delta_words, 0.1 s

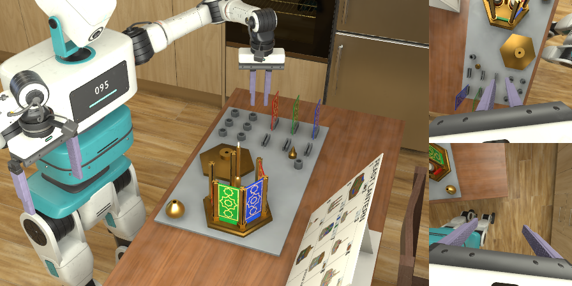R -360 830 917, 0 100 0, -57 0 -82, 128. L 126 923 1413, 0 100 -1, -100 0 3, 27. Base. Camera 1997, -1 61 79, 100 1 0

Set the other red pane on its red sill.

R right 0 L right 15 down 1 away 33 cw 9 close 6 B500500500
